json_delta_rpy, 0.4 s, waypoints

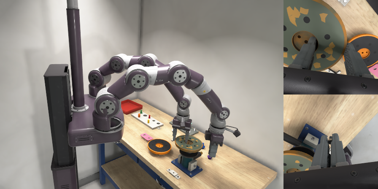R 546 -284 185, -1 0 -100, -39 -92 1, 9. L 467 -105 164, 0 -1 -100, -79 61 -1, 56. Base. Camera -33 -990 787, 27 90 -35, 96 -27 4

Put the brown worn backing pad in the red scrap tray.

{"right": {"position": {"x": -0.4, "y": 0.6, "z": 0.4}, "grip": 0.00}, "left": {"position": {"x": -26.0, "y": 153.7, "z": 5.3}, "rotation": {"roll": 0.0, "pitch": -0.1, "yaw": -1.8}, "grip": 0.49}, "base": {"forward": 0.0, "left": 0.2, "turn_left": 0.0}}
